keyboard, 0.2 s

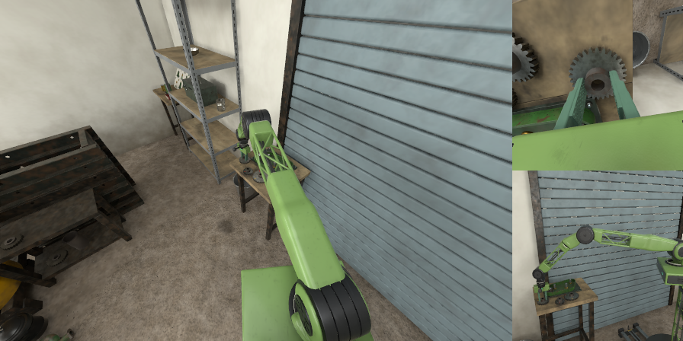R -97 956 1060, 0 100 0, -66 0 75, 39. Base. Head -5 46. Camera 977, 0 72 69, 100 0 0

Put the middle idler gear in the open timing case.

> x39
